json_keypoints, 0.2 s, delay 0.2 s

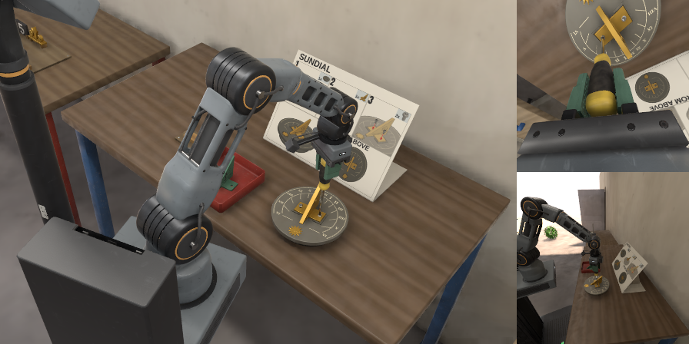R 464 -197 1056, 0 0 -100, 66 75 0, 29. Base. Camera -570 -413 1982, 69 27 -67, 39 -92 3
{"arm": {"points": [464.0, -197.1, 1176.0, 448.3, -215.3, 1055.9, 480.5, -178.5, 1056.1]}, "base": [0.0, 0.0, 0.000]}

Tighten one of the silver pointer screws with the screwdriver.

{"arm": {"points": [462.4, -196.6, 1173.1, 452.1, -196.7, 1053.1, 472.1, -196.6, 1053.1]}}
